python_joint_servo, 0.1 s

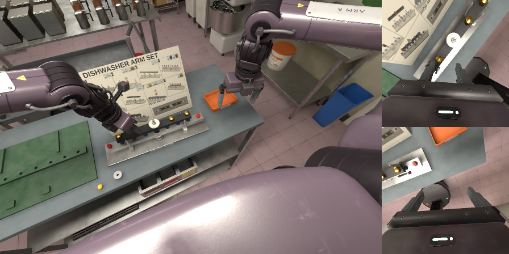R joints 122 68 -123 114 -83 9 148, 419 -332 1023, -1 0 -100, -26 -97 0, 110. L joints 111 27 -124 106 -46 6 -68, 494 43 973, 15 -25 -96, -84 -55 1, 52. Torso joints 781. Base. Camera 120 -28 1477, 49 -21 -85, -39 -92 0
right.servo_j([2.132, 1.189, -2.148, 1.994, -1.445, 0.162, 2.586])
right.gripper.move(0.110)
left.servo_j([1.938, 0.473, -2.156, 1.843, -0.804, 0.107, -1.194])
left.gripper.move(0.052)
torso.move(0.781)
base.move(0.000, 0.000, 0.000)

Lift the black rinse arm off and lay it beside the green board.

left.servo_j([1.918, 0.430, -2.163, 1.768, -0.751, 0.172, -1.360])
